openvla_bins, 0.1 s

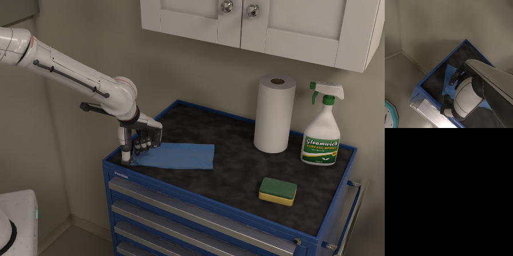R -179 98 1383, -5 91 41, 33 -37 87, 17, tips 24 40 155, 24 93 156, 9 62 105, -14 57 94, -30 56 85. Camera 1791, 0 -85 -53

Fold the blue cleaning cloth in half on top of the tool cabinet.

126 131 124 124 127 130 31 128 128 128 128 128 128 128 128 128 128 128 128 128 128 128
